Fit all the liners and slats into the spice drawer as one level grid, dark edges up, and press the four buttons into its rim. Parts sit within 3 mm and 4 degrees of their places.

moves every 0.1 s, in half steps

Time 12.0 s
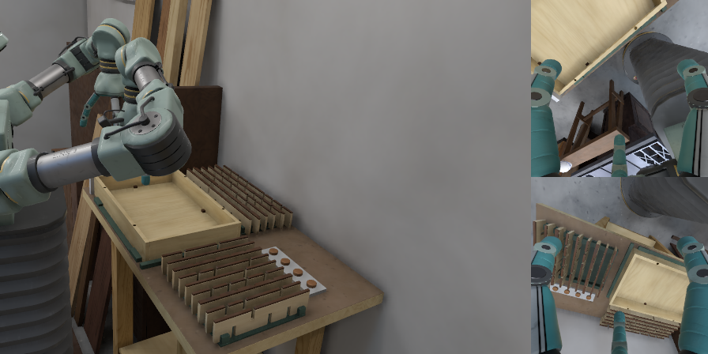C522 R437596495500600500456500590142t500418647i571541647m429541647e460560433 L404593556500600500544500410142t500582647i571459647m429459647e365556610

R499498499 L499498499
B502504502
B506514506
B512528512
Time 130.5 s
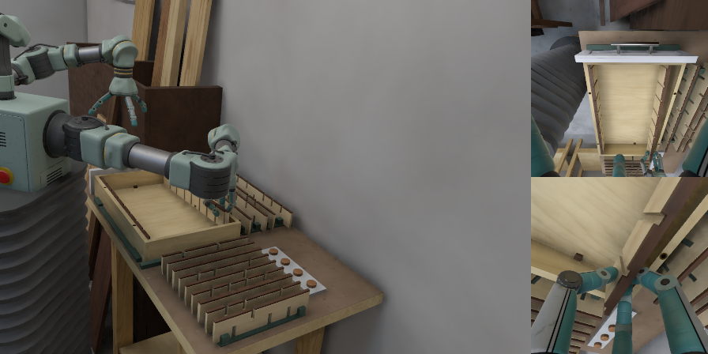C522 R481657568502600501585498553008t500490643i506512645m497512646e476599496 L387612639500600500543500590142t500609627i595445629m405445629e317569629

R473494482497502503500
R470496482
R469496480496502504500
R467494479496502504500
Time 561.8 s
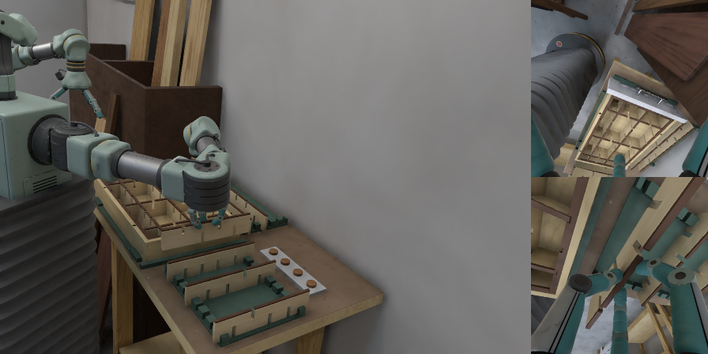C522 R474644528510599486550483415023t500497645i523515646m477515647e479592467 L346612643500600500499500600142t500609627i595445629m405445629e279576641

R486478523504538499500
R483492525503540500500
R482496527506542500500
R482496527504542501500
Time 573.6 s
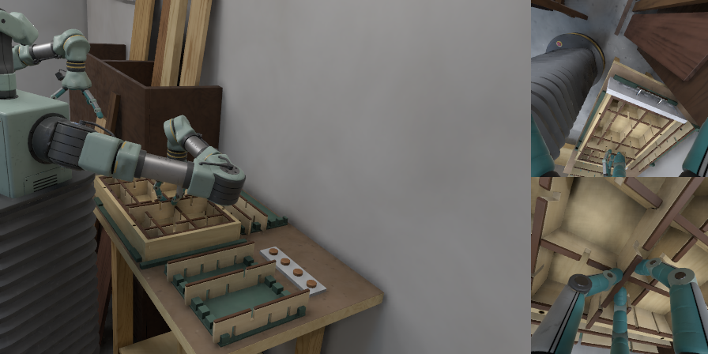C522 R443656578495600507444491583023t500496645i523514646m477515647e485612517 L346612643500600500499500600142t500609627i595445629m405445629e279576641

hold
Rt500492499i507504500m492505500
Rt500491499i510506500m490506500
Rt500491498i509505499m491506499
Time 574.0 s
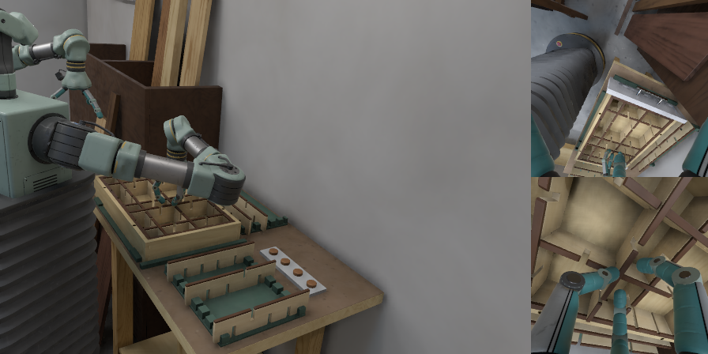C522 R443656578495600507444491583037t500489644i530518646m470518647e485612517 L346612643500600500499500600142t500609627i595445629m405445629e279576641

Rt500490501i506504500m495503500
R499498499t500495502i500500501m501499500
Ri498498501m503497500
Ri497497501
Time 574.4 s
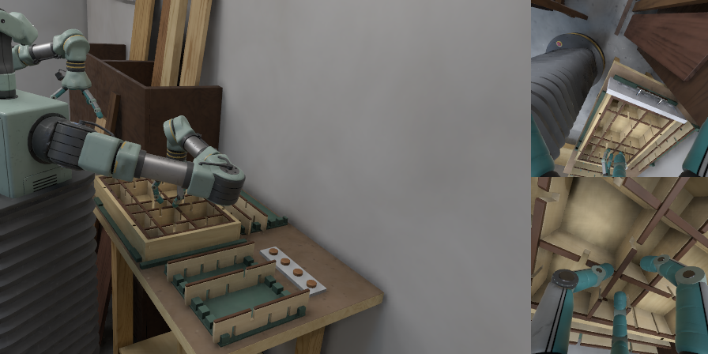C522 R443656578495600507444491583044t500483646i532519647m469519647e485612517 L346612643500600500499500600142t500609627i595445629m405445629e279576641

Rt500500501
hold
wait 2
R500484497
R501470499500498500500
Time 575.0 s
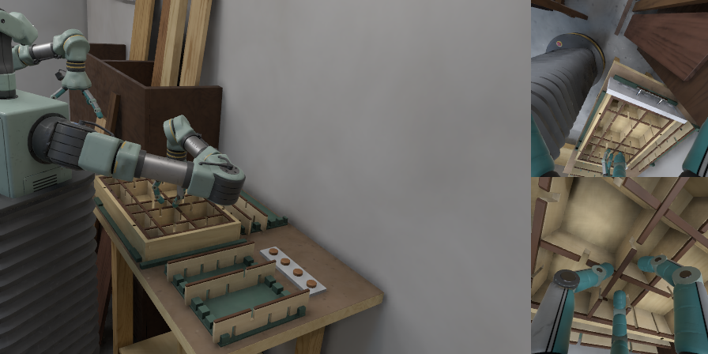C522 R443656578495600507444491583041t500483647i530517647m470517647e485612518 L346612643500600500499500600142t500609627i595445629m405445629e279576641

R509460508499490499500
R518460521500480497500
R530474535500468497500
R537486545500460497500
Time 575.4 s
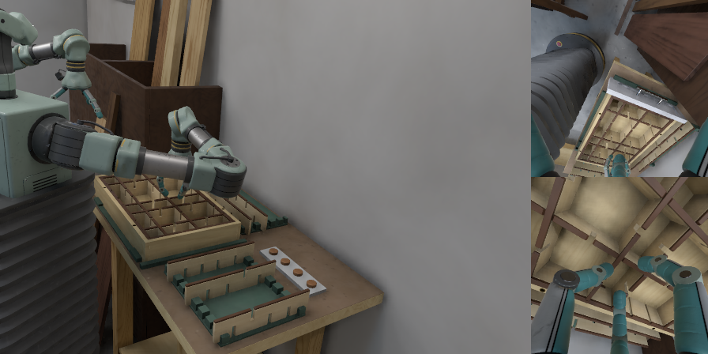C522 R447650582495600507434492575041t500483647i530517647m470517647e486607520 L346612643500600500499500600142t500609627i595445629m405445629e279576641

R540496551499456496500
R540496554500454497500
R540496554500454497500
R540498554500454497500
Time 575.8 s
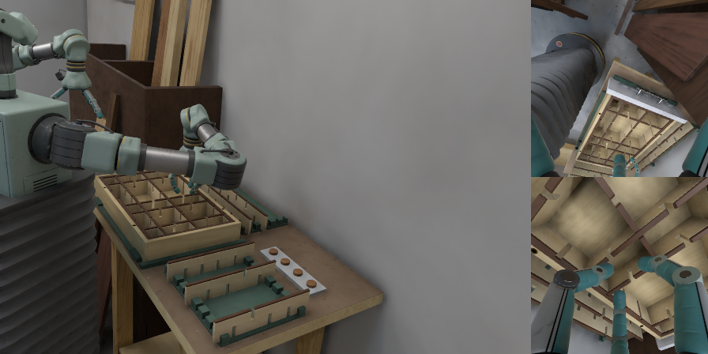C522 R454650591495600505417493555041t500483647i530517647m470517647e485604525 L346612643500600500499500600142t500609627i595445629m405445629e279576641

R541498552500454497500
R541498552500454497500
R541498552500452497500
R543498554500452497500
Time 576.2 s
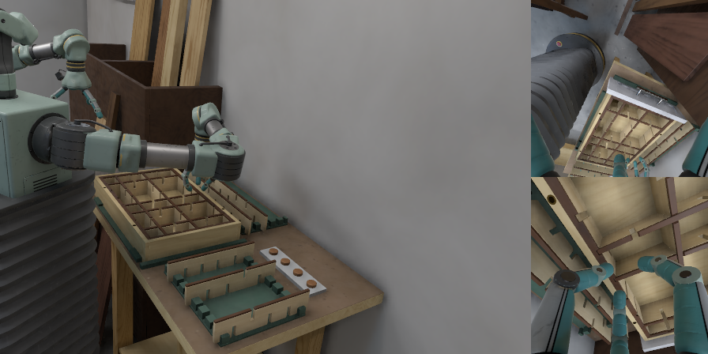C522 R460650599495600503406494533041t500483647i530517647m470517647e484601531 L346612643500600500499500600142t500609627i595445629m405445629e279576641

R541500552500452497500
R541500549500454497500
R541498549500454497500
R543498548499454499500
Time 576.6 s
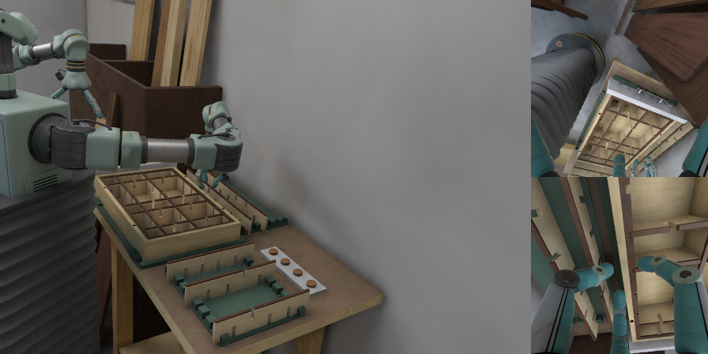C522 R469650609495600501400495503041t500483647i530517647m470517647e482598538 L346612643500600500499500600142t500609627i595445629m405445629e279576641

R543498548500454500500
R540500548500454500500
R541502549501454499500
R543502551501452499500
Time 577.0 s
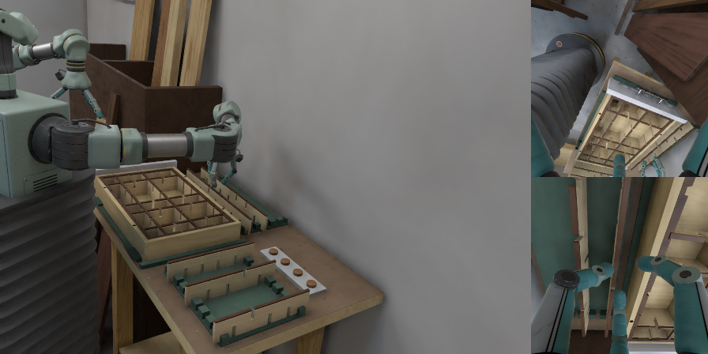C522 R476651618495600499403495476041t500483647i530517647m470517647e478595546 L346612643500600500499500600142t500609627i595445629m405445629e279576641

R544502552500452500500
R543504554500454500500
R537506548499458499500
R533510541501462499500
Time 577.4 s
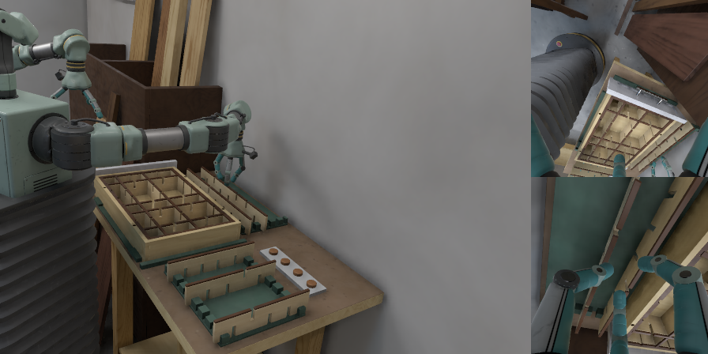C522 R483652626495600497411494454041t500483647i530517647m470517647e471593558 L346612643500600500499500600142t500609627i595445629m405445629e279576641

R521518527501474499500
R511524511501486499500
R501520501
R500510497
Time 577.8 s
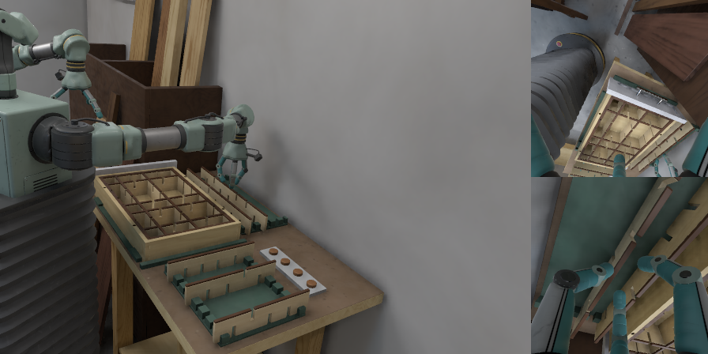C522 R486656630496600497417495444041t500483647i530517647m470517647e467594564 L346612643500600500499500600142t500609627i595445629m405445629e279576641

hold
R497498497500500500500
hold
hold
